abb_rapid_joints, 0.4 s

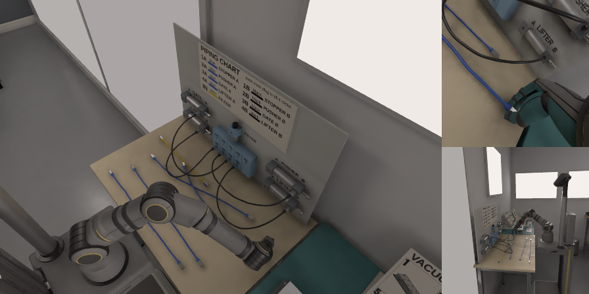R joints 25 51 -29 83 72 51 -100, 493 -302 17, -4 -1 -100, 98 19 -4, 10, tips 12 26 104, 18 48 105, 3 50 105. Torso joints 568. Base. Camera 106 -515 1058, 43 49 -75, 76 -65 1
MoveAbsJ [24.7,51.2,-28.6,82.6,72.1,50.8,-100.2], vmax, fine, tool0;
g_MoveTo 10.1;
Set_thumb [12.1,26.4,104.3];
Set_index [17.6,48.5,105.4];
Set_middle [3.1,49.6,105.1];
Set_torso [568.1];
Set_base [0.0,0.0,0.0];

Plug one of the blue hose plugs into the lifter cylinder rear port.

MoveAbsJ [23.2,49.7,-31.1,83.7,72.3,52.5,-99.8], vmax, fine, tool0;
g_MoveTo 0.0;
Set_thumb [13.1,35.3,101.3];
Set_index [17.2,43.1,103.9];
Set_middle [3.5,47.0,103.5];
Set_base [-0.1,0.0,0.0];
